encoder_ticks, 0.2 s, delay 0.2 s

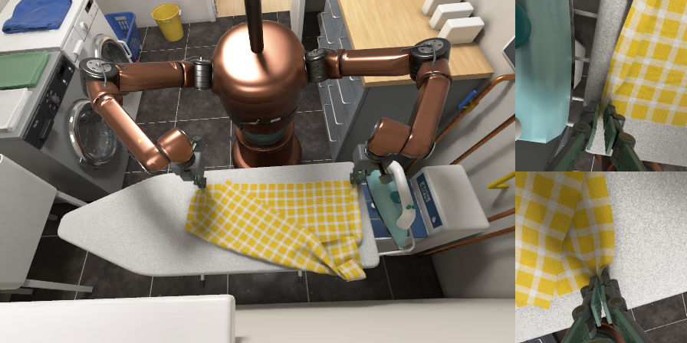R joints 140 77 -116 101 -60 81 -135, 577 -236 900, 0 0 -100, -7 -100 0, 2. L joints 125 86 -99 94 -66 90 -154, 600 323 908, 0 -3 -100, -8 -100 3, 10. Torso joints 163. Camera 964 22 1730, -45 -5 -89, 3 100 -7
3636,2928,733,3196,1361,2974,512,2,3474,3031,918,3116,1293,3075,294,10,163

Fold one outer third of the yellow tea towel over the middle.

3634,2927,733,3197,1361,2971,512,0,3475,3030,917,3108,1281,3089,288,5,162
